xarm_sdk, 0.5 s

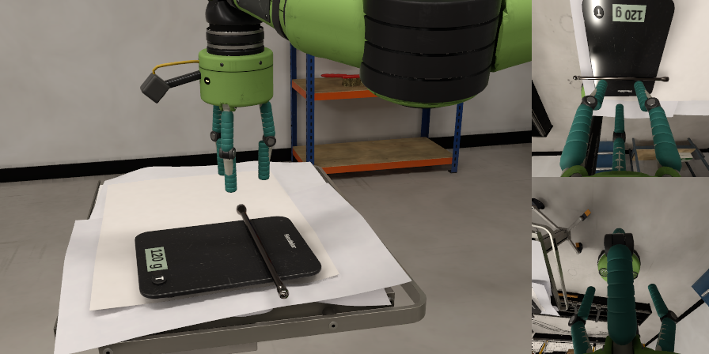R 516 -329 995, 0 0 -100, 0 -100 0, 102. L 477 363 922, 4 -4 -100, 98 -20 5, 46. Camera 61 883 1150, 55 -76 -33, -81 -58 -2
right.set_servo_cartesian([515.6, -329.3, 995.0, -179.9, 0.0, -0.1])
right.set_gripper_position(849)
left.set_servo_cartesian([477.0, 363.3, 921.6, 177.2, 1.6, 78.7])
left.set_gripper_position(386)

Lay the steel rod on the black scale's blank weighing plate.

right.set_servo_cartesian([515.9, -329.2, 994.9, -179.9, 0.1, -0.1])
left.set_servo_cartesian([469.3, 343.1, 854.6, 177.8, 1.7, 79.3])
